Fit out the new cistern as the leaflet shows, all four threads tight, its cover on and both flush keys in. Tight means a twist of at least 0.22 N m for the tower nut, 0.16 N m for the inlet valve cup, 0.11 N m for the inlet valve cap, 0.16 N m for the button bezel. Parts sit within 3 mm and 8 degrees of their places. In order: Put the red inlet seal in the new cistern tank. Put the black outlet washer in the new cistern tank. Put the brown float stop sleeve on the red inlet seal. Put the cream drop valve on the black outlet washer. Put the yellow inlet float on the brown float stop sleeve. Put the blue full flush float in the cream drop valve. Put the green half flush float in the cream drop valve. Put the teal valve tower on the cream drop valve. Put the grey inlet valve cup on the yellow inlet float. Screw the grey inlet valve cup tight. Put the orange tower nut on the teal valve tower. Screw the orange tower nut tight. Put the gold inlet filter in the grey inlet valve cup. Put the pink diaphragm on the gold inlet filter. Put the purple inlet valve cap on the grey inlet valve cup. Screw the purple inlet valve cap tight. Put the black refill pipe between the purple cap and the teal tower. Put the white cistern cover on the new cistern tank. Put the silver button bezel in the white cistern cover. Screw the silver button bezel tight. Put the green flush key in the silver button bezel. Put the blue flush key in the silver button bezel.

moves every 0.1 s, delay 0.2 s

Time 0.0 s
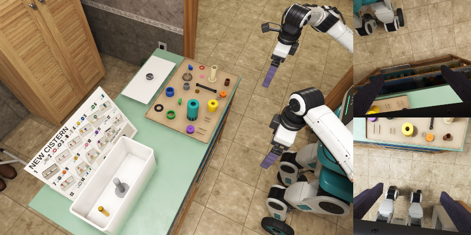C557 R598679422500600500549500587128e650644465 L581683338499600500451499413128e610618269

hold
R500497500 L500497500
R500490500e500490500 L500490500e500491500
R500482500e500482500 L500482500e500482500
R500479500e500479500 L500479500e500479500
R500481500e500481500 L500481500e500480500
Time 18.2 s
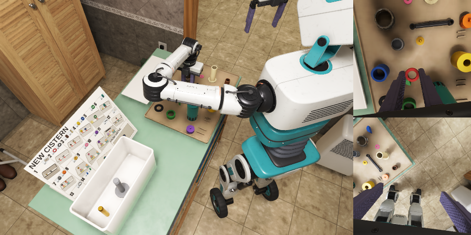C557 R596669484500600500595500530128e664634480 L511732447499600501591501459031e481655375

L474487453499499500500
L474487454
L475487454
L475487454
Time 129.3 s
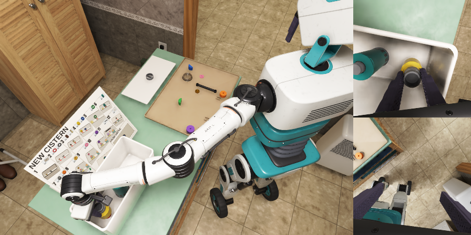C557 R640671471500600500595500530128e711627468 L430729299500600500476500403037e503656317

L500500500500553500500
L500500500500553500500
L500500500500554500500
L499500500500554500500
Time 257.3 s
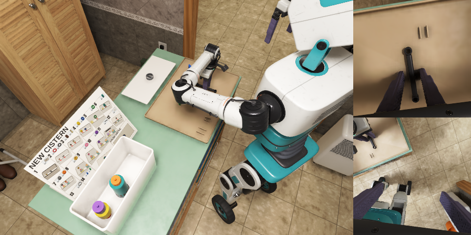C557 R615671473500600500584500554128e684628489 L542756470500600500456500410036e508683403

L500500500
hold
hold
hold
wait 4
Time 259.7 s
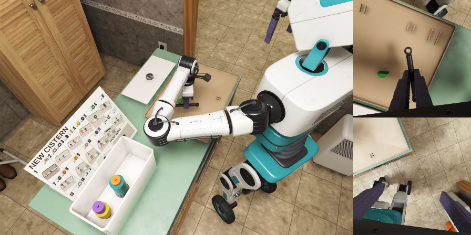C557 R615671473500600500584500554128e684628489 L508726414500600501510501401011e487666341

L473483456499487500500
L473483456499488500500
L473483456499488500500
L473483456500487500500
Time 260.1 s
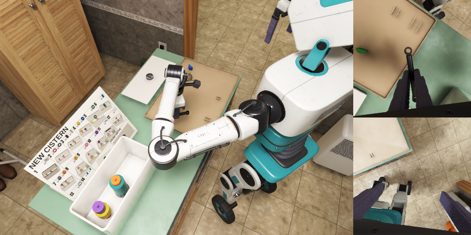C557 R615671473500600500584500554128e684628489 L495718391500600500532500405011e494658318

L473484456500487500500
L473485456499487500500e526491469
L473488455499487500500e525495474
L472494454499487500500
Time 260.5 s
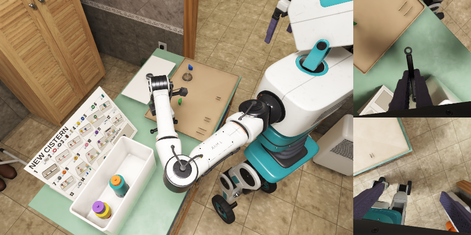C557 R615671473500600500584500554128e684628489 L484711374500600501548501412011e506651302

L472498453499487500500
L472499454499487501500
L472500454499487501500e517496488
L472500453499486501500e513499491
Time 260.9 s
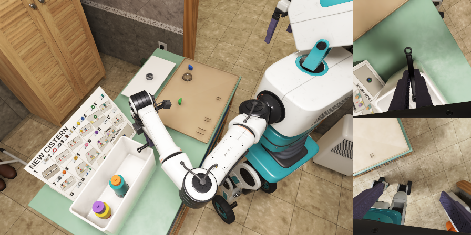C557 R615671473500600500584500554128e684628489 L472709353501600501565500424011e517648293

L471500453499486501500e509499494
L471500453499487501500e505498497
L472501453499487500500
L472502454499487501500
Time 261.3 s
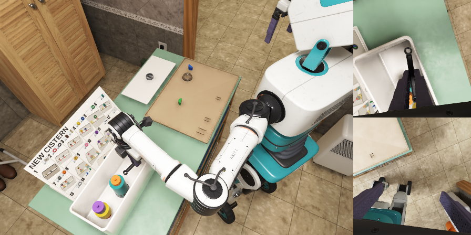C557 R615671473500600500584500554128e684628489 L459709332501600500579500439011e521648290

L475503460499488501500
L481503468499491501500
L487503480499495501500
L494501492
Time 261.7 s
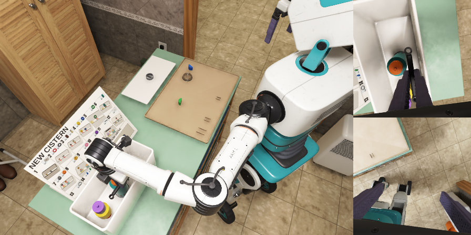C557 R615671473500600500584500554128e684628489 L448711312500600500589500455011e520647291

hold
hold
hold
L487503501500499500500
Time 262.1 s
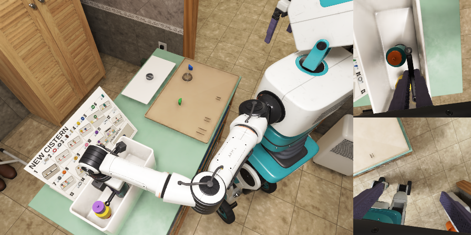C557 R615671473500600500584500554128e684628489 L447711312500600500590500456011e520647291

L474507500
L473512500
L479515500
L489513500
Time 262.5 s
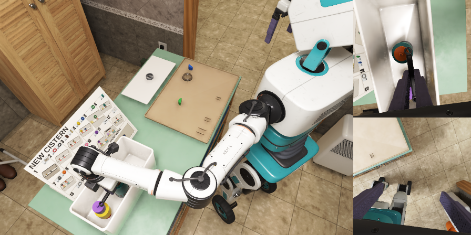C557 R615671473500600500584500554128e684628489 L439714312501600500590499456011e512649296

L496510500
L500509500
L500509500
L500506500e501505499
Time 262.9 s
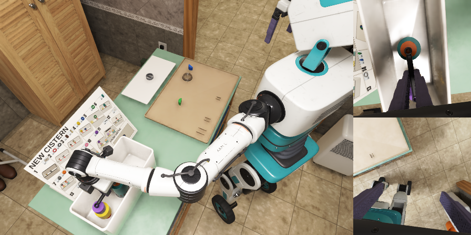C557 R615671473500600500584500554128e684628489 L436719312500600500590500456011e510650298

L500502500
hold
hold
L500500500500500500540
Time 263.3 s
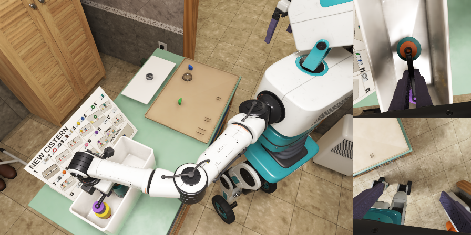C557 R615671473500600500584500554128e684628489 L436720312500600500590500456011e510651298

L500500500500500500540
L500500500500500500540
L500500500500500500540
L500500500500500500530
hold
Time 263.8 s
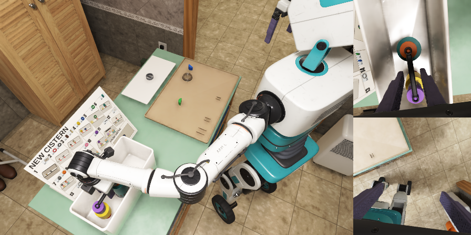C557 R615671473500600500584500554128e684628489 L436720312500600500590500456051e510651298

hold
hold
hold
hold
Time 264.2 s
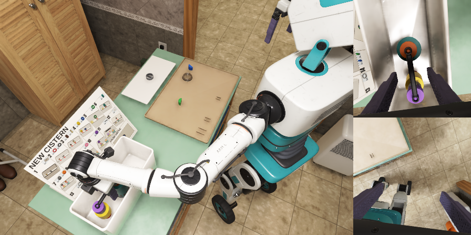C557 R615671473500600500584500554128e684628489 L436720312500600500590500456067e510651298

L500494504500497500500
L499483511500493500500
L498475522500488500500
L498472534500481499500
L497474543500475499500
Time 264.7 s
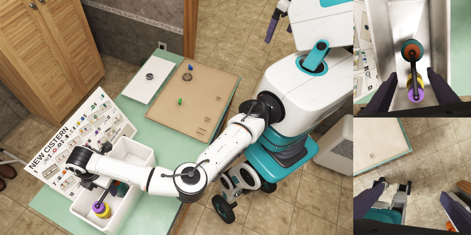C557 R615671473500600500584500554128e684628489 L436714317500600500594500466067e509651299

L496480548500472500500
L496485551500471500500
L496487551500470500500
L496487551500470500500
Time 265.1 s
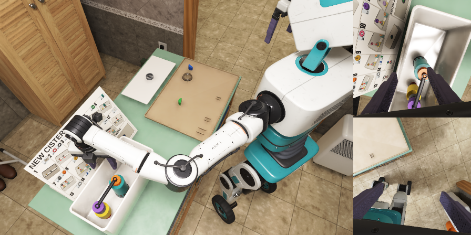C557 R615671473500600500584500554128e684628489 L434704337500600500600500507067e501653308

L496486551500470500500
L496485551500470500500
L496486551500470500500e482505540
Re501500500 L496487551500470500500e485497541
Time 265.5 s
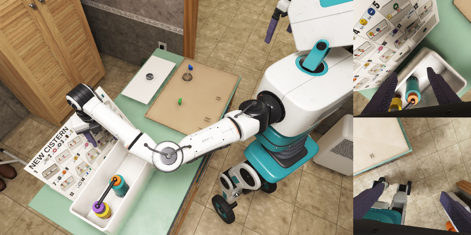C557 R615671473500600500584500554128e684628489 L432698360501600500586500551067e491658324

Re499501500 L496486551500470500500e488491541
L496485550499470501500e491487544
L496485550499470501500e494484546
L496486550500470501500
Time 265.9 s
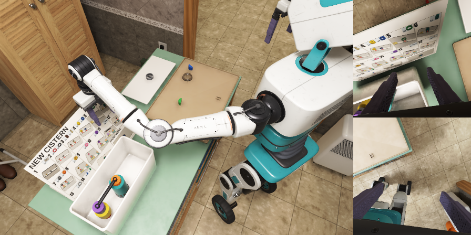C557 R615671473500600500584500554128e684628489 L430691383501600500553500585067e486654343

L496486550500470501500
L496488545500474501500
L497490535500480501500
L498494521500487501500
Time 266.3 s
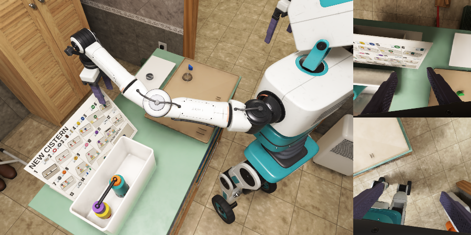C557 R615671473500600500584500554128e684628489 L429685405501600500512500599067e487646367

L499498508
L498500501
hold
hold
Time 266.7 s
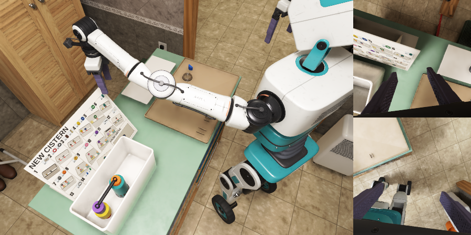C557 R615671473500600500584500554128e684628489 L428684410500600500500500600067e489642375

B500500496
B500500485
B500500470
L501500503500500500500 B500500456
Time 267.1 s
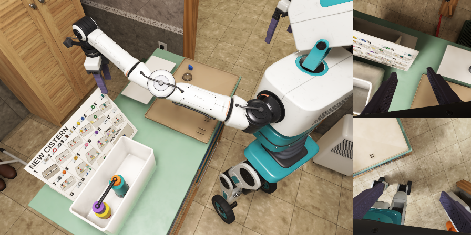C557 R617671473500600500585500552128e686628488 L429684413500600500502500600067e489642377

R502500501 B500500444
L501499501 B500500436
L501499500 B500500433
B500500433
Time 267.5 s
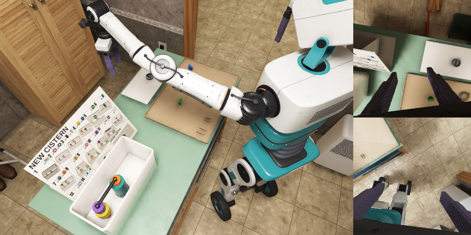C557 R633671473500600500593500538128e704628475 L438684445500600500519500598067e491642399

B500500436
B500500444
B500500456
B500500469
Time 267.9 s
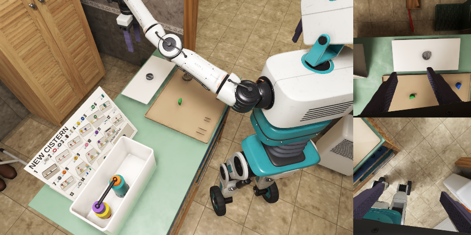C557 R653671468500600500599500517128e722628457 L457684482500600500539500592067e498642424

L498500499 B500500484
R498500500 L498500498
hold
L499501500
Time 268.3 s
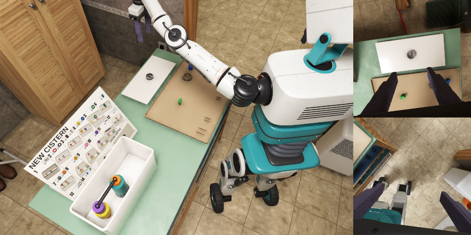C557 R657671466500600500599500513128e726628451 L461683489500600500543500590067e501642431

hold
hold
hold
L500502500
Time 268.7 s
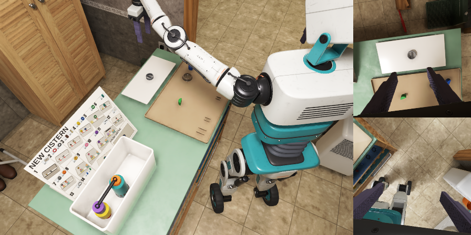C557 R656671466500600500599500513128e726628451 L461684489500600500543500590067e500642431

L500513500
L500527499
L499540499
L499547499
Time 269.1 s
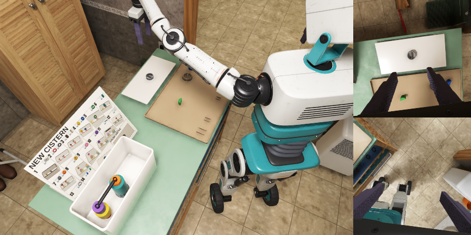C557 R656671466500600500599500513128e726628451 L461690489500600500543500590067e497647428

L500550499
L500551499
L500550499
L500548499
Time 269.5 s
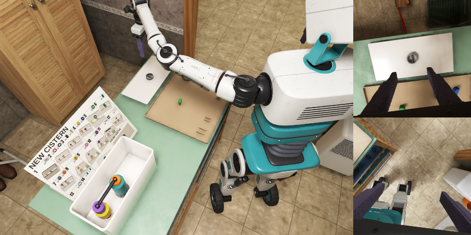C557 R656671466500600500599500513128e726628451 L461712488500600500543501590067e493660422

L500539499
L500528499
L500514500
L500504500
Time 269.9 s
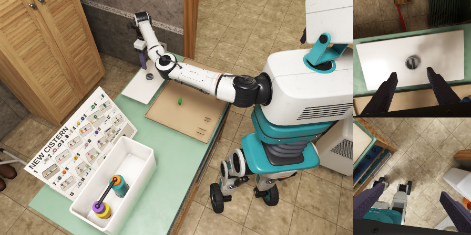C557 R656671466500600500599500513128e726628451 L461729488500600500543500590067e492667420

hold
hold
L499511500
L499524500
L500533500
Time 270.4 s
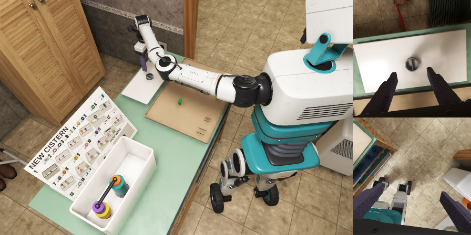C557 R656671466500600500599500513128e726628451 L461731488500600500543500590067e492668420

L500535501500499500500
L500531501
L500525500
L499518500
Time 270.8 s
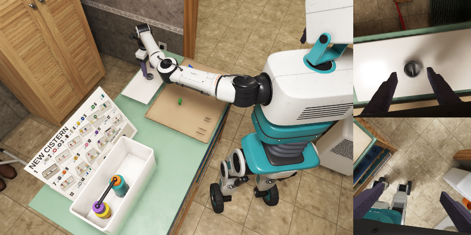C557 R656671466500600500599500513128e726628451 L460745488500600500542500591067e494674422

L500512500
L500506500
hold
hold
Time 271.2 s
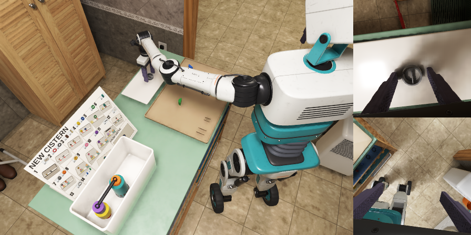C557 R656671466500600500599500513128e726628451 L460753488500600500542500591067e495676422

hold
L500500500500500500460
L500500500500500500460
L500500500500500500460
hold
L500500500500500500460
L500500500500500500490
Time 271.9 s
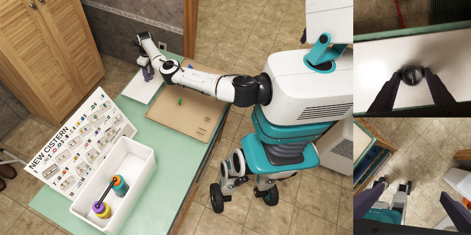C557 R656671466500600500599500513128e726628451 L460753488500600500542500591044e495676422

L501493499500500500490
L502482498500500500490
L508467492
L517457482501501500500
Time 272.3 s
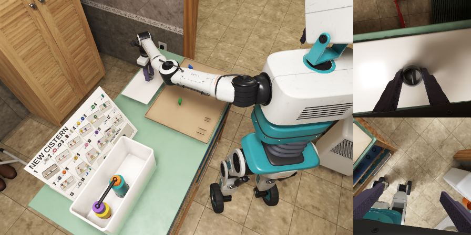C557 R656671467500600500599500513128e726628451 L461751487500600499542501591044e494675421

L522453471
L523455466
L521459464501501499500
L519461461
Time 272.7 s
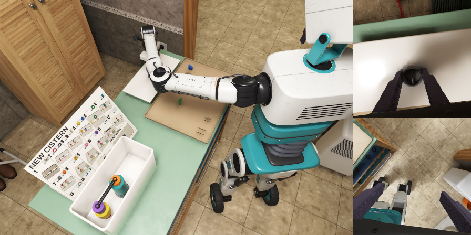C557 R656671466500600500599500513128e726628451 L469733476499600500543500590044e485669403

L516461460499501499500
L513461459
L509461459500501499500
L506462457
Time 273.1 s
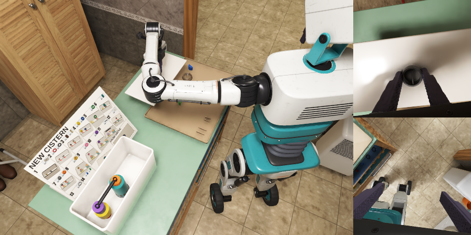C557 R656671467500600500599500513128e726628451 L476717456499600500544501590044e481661384

L503465455
L500470452500501499500
L497477450
L494485448e517484450
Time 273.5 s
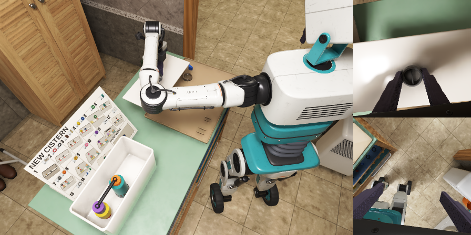C557 R656671466500600500599500513128e726628451 L477705439500600500546500589044e483651365

L491491447500500500500
L489494447
L487494447499500501500
L485494448499500501500
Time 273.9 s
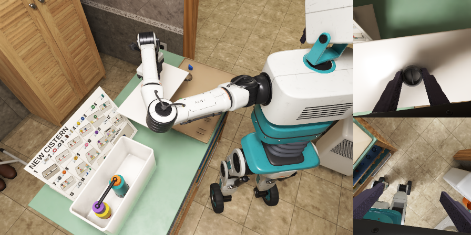C557 R656671466500600500599500513128e726628451 L474703415501600501547499588044e493645343

L482494449e524499470
L480495450500500500500
L479495450
L479495450499500501500
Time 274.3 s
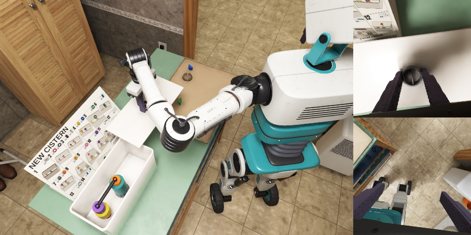C557 R656671466500600500599500513128e726628451 L466702392501600501548499588044e504643328

L478494451
L476494452e511504490
L475495452499500500500e508504493
L474495453
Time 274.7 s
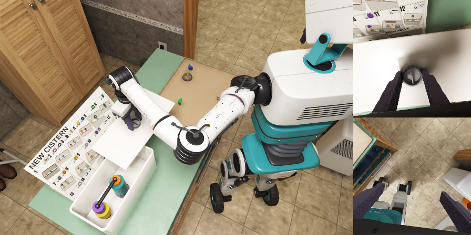C557 R656671466500600500599500513128e726628451 L456702370500600501549499587044e512644321

L473495453
L473494454
L475494459499500502500
L480495468
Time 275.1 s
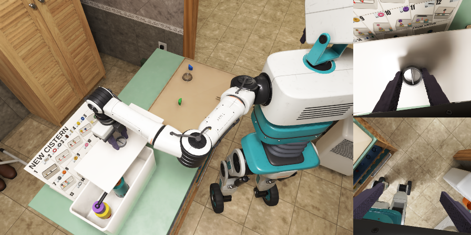C557 R656671466500600500599500513128e726628451 L444702349501600501550498587044e512644321

L488495481
L495495493
hold
hold
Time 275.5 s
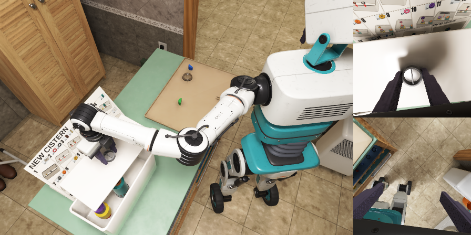C557 R656671466500600500599500513128e726628451 L438702339500600501550499587044e511644322

hold
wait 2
L502494501
hold
L501494500
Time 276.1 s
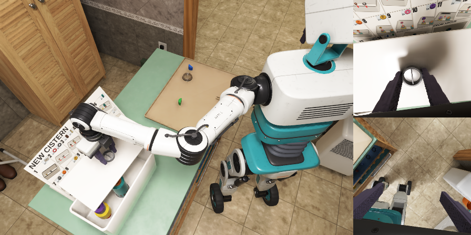C557 R656671466500600500599500513128e726628451 L438702340500600500550500587044e511644322

hold
hold
B500500501
B500500510
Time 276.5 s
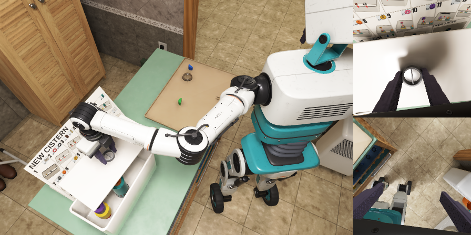C557 R656671466500600500599500513128e726628451 L438701340500600500550500587044e511644322

B500500524
B500500533
L502496498 B500500529
B500500514
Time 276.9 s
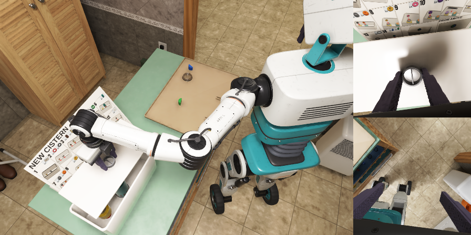C557 R650671468500600500598500519128e721628457 L441701328500600500544500590044e514644315

L501495503
hold
hold
hold
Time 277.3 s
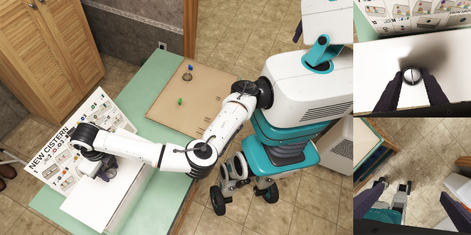C557 R648671469500600500598500522128e719628460 L442701324500600500542500591044e516644313

hold
hold
hold
L502498495
L504500490
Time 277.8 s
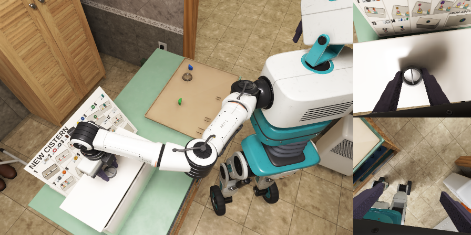C557 R648671469500600500598500522128e719628460 L442701324500600500542500591044e516644313

L505501486
L506502484499500500500
L505502485
L504501489
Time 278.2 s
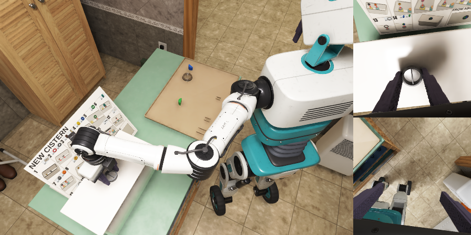C557 R648671469500600500598500522128e719628460 L443703319500600500542500591044e518645311

L503498495
hold
hold
hold
